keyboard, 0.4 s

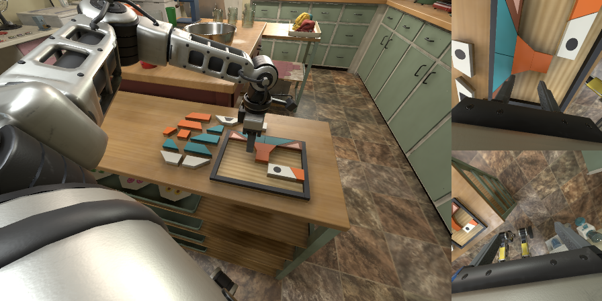R 460 122 113, 0 100 0, 78 0 -63, 110. L 78 373 397, 0 100 1, -24 0 -97, 47. Base. Head 39 46. Camera 437, 0 72 70, 100 0 0

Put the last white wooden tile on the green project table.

L> d55 f2 s61
